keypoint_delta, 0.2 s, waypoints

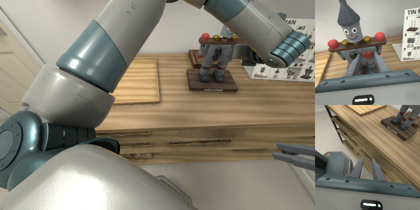R 391 401 134, -49 70 52, 73 0 68, 33. L 330 287 530, 5 50 87, 100 0 -5, 52. Base. Head 36 51. Camera 1265, 0 78 63, 100 0 0

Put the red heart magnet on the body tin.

R500500500 L500500500496500501505500501 B500500500
